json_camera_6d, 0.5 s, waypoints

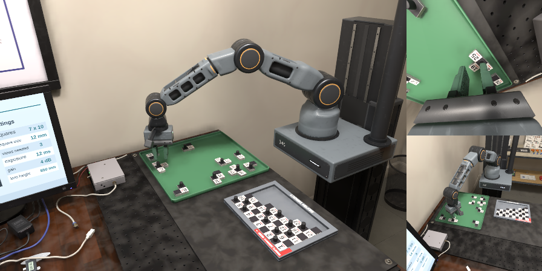R -151 67 1191, 4 89 44, -100 3 2, 26. Base. Camera 1441, -4 -89 -45
{"arm": {"position": [-0.151, 0.067, 1.191], "rotation": [-0.006, 0.445, -0.895, -0.999, 0.029, 0.021], "gripper": 0.026}, "base": [0.000, 0.000, 0.000]}

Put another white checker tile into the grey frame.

{"arm": {"position": [-0.168, 0.079, 1.211], "rotation": [0.029, 0.447, -0.894, -0.999, 0.038, -0.013], "gripper": 0.026}, "base": [0.000, 0.000, 0.000]}
